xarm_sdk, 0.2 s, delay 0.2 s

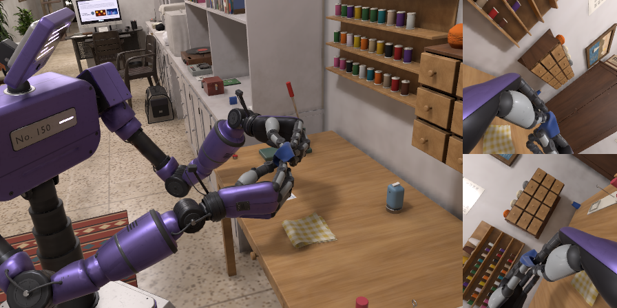R 921 265 263, 3 99 13, 100 -2 -5, 0, tips 26 72 218, 37 93 221, 7 87 219, -22 88 213, -48 92 191. L 936 324 303, 50 -86 -9, -86 -50 0, 0, tips 24 -71 218, 37 -91 221, 6 -89 219, -22 -88 213, -48 -92 191. Camera 1422 -812 860, -48 77 -42, 86 50 -9
right.set_servo_cartesian([920.9, 265.4, 263.2, -19.5, -82.1, -72.1])
right.set_gripper_position(0)
right.move_thumb(26.2, 72.1, 218.1)
right.move_index(37.0, 93.1, 220.7)
right.move_middle(7.1, 87.1, 219.3)
right.move_ring(-21.7, 88.4, 212.5)
right.move_little(-48.4, 91.6, 190.8)
left.set_servo_cartesian([936.1, 324.1, 303.3, 178.6, -84.9, -58.3])
left.set_gripper_position(0)
left.move_thumb(23.5, -70.9, 217.5)
left.move_index(37.4, -90.8, 220.6)
left.move_middle(6.5, -89.4, 218.9)
left.move_ring(-22.2, -87.8, 212.8)
left.move_little(-48.4, -91.5, 191.4)

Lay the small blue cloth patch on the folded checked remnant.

right.set_servo_cartesian([919.2, 263.6, 269.1, -196.4, -81.8, 107.9])
right.move_thumb(29.2, 101.3, 206.7)
right.move_index(35.2, 74.8, 213.5)
right.move_middle(7.8, 79.7, 215.8)
right.move_ring(-21.7, 88.7, 212.5)
left.set_servo_cartesian([936.6, 329.9, 293.1, 177.7, -84.9, -57.5])
left.move_thumb(28.8, -98.8, 207.2)
left.move_index(35.2, -73.4, 214.2)
left.move_middle(7.7, -83.1, 216.1)
